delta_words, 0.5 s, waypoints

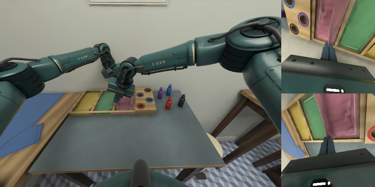R -125 316 361, -42 90 15, 91 42 3, 2. L -130 308 501, 27 96 8, -96 27 -2, 2. Base. Head 0 37. Camera 398, 0 60 80, 100 0 0

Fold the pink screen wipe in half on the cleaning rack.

R right 15 down 15 tipleft 6 close 2 L right 19 down 16 near 1 tipleft 7 close 2 B500500500
